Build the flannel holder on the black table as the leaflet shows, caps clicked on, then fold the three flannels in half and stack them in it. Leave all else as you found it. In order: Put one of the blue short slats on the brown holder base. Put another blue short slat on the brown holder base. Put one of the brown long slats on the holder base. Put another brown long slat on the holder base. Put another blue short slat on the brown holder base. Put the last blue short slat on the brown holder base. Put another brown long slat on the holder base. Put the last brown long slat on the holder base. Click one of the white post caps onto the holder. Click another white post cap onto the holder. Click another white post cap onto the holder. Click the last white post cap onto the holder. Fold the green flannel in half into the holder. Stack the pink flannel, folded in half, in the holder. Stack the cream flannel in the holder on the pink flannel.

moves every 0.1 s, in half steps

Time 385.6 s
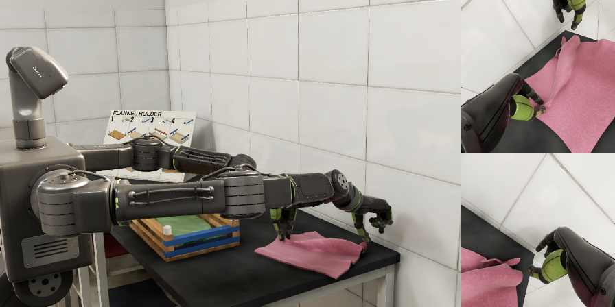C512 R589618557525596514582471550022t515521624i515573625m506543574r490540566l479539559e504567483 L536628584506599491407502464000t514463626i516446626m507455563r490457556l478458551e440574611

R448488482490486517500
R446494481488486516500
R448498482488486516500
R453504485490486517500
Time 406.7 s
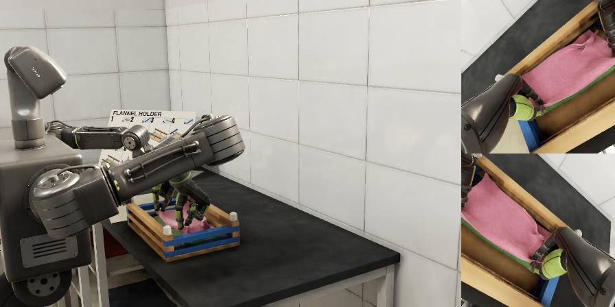C512 R469618582474596494582525552000t515531625i517548625m506545563r490543556l478542551e495546505 L446619624481597482410475463000t514464626i516447626m507455563r490457556l478458551e361567649

R479514488500500504500 L479514488
R480512486 L479512488499500502500
R481510489499500502500 L481510489
R483508490 L485506491499500502500
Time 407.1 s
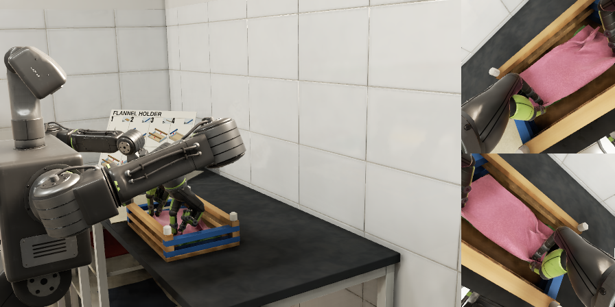C512 R465621580472596494581527552000t515531625i517548625m506545563r490543556l478542551e496547505 L442622622480596482411474463000t514464626i516447626m507455563r490457556l478458551e358568648

L491504492
R498500496
L499498497
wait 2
Rt501509498i501495498m500499503r500499502l500499501 Lt501488496i501508497m500501503r500501502l500501501
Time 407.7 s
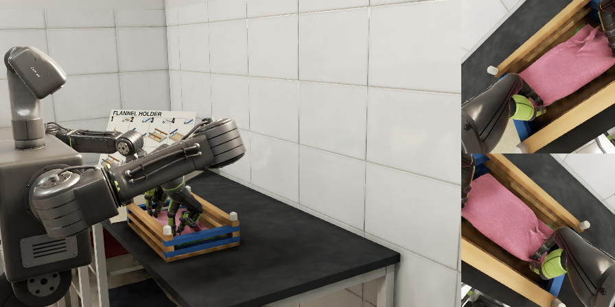C512 R464622579472596494581527552000t515531625i517548625m506545563r490543556l478542551e496547505 L441622621479596481411474463000t514464626i516447626m507455563r490457556l478458551e358568648

Rt501502499i499508501m500499506r500496504l500499503 Lt501500498i500497499m500502507r500501503l500501503
Rt501498500i498517501m500498508r500498508l501497506 Lt501507499i499489500m500501507r500502508l501503506
Rt500497500i498517500m500499508r500499507l501498507 Lt501509499i499488499m500500505r500501505l501502507
Rt500496500i498515499m500500506 Li499488499
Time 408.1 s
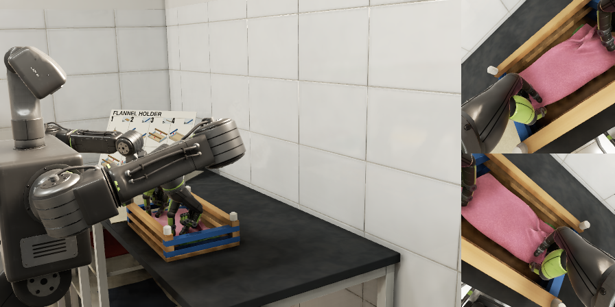C512 R464622579472596494581527552006t515530624i516561625m506543571r490540563l479539557e496547505 L441622621479596481411474463006t515469625i516439625m507456570r490459563l479461557e358568648

Ri499510499m500500502r500500502 Li499491499m500500502r500500502
Rt500499500i499507500m500501501r500500501 Lt500501500m499500502r500500502
Rr500500501l500500501 Lm499500502r500500502
R499498497i499502501 L499498497i499498501m500500502
